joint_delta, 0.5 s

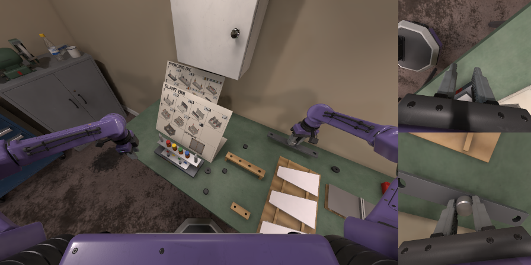R joints 110 58 38 69 -45 -74 24, 539 -515 67, 0 0 -100, 7 100 0, 30. L joints 112 69 54 115 -65 -86 -14, 446 311 102, 0 0 -100, 99 13 0, 29. Torso joints 787. Base. Head 0 52. Camera 127 -1 676, 62 0 -79, 0 -100 0

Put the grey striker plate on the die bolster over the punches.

R623576458684415471631470 L501505500503498499499500
